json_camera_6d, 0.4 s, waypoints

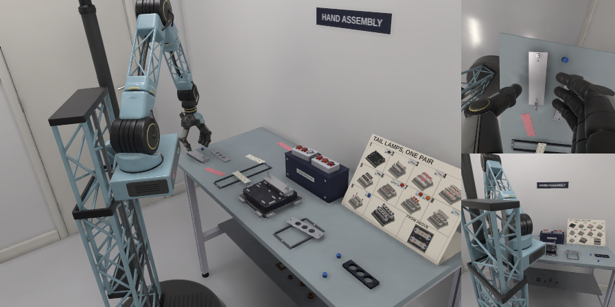R -177 -48 2014, 11 88 45, 79 -35 50, 63, tips 0 -44 176, 30 42 178, 0 42 178, -30 42 178. Base. Camera 936, -10 -88 -46
{"arm": {"position": [-0.177, -0.048, 2.014], "rotation": [-0.598, -0.307, 0.740, 0.794, -0.350, 0.497], "gripper": 0.063, "thumb": [0.000, -0.044, 0.176], "index": [0.030, 0.042, 0.178], "middle": [0.000, 0.042, 0.178], "ring": [-0.030, 0.042, 0.178]}, "base": [0.000, 0.000, 0.000]}

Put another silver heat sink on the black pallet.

{"arm": {"position": [-0.172, 0.002, 2.034], "rotation": [-0.606, -0.315, 0.730, 0.788, -0.359, 0.500], "gripper": 0.063, "thumb": [0.000, -0.044, 0.176], "index": [0.030, 0.042, 0.178], "middle": [0.000, 0.043, 0.178], "ring": [-0.030, 0.041, 0.178]}, "base": [0.000, 0.000, 0.000]}
